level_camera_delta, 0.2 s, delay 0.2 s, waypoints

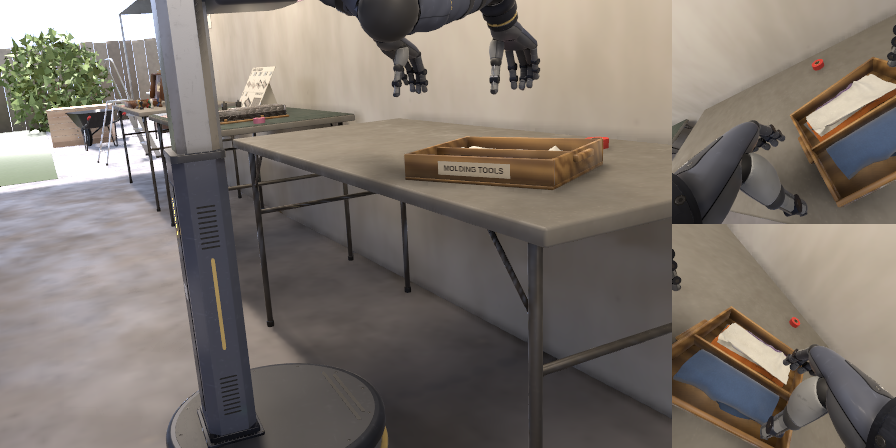R 349 84 1375, -4 100 3, 64 0 77, 90, tips 15 -6 125, 21 99 126, 4 100 126, -13 100 122, -27 99 105. L 165 84 1529, 4 100 -3, -64 0 -77, 90, tips 15 6 124, 21 -99 125, 4 -99 126, -13 -99 122, -28 -100 105. Base. Camera 1086, -2 25 97, 100 8 0

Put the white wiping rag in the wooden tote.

R501500500500500500499t500500500i500500500m500500500r500500500l500500500 L501501500501500499499t500500500i500501500m500500500r500500500l500500500 B402500500
